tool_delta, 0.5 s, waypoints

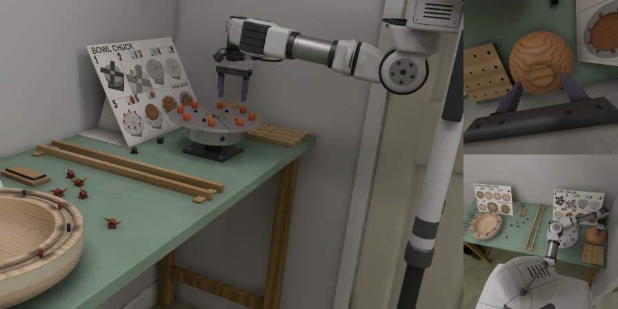R 31 364 1682, 0 100 0, -89 1 45, 75. Base. Camera 468, 3 32 95, 100 -8 0

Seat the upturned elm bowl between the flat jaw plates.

R502501524500500500500
